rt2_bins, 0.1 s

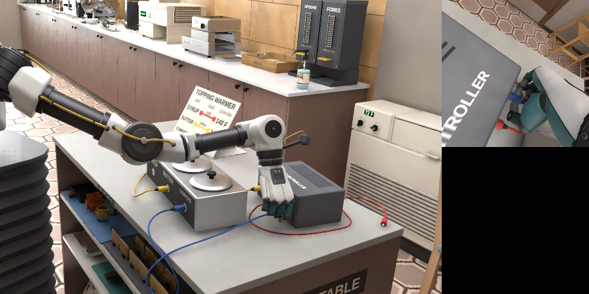R 451 -656 28, 15 22 -97, -49 -83 -26, 3, tips 17 33 107, 19 58 107, 6 45 62, -10 43 56, -22 41 51. Base. Camera -533 -1242 600, 74 58 -33, 63 -77 5

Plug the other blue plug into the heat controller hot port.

0 129 128 128 128 128 128 255 128 128 128 128 128 128 128 128 128 128 128 128 128 128 128 128 128 128
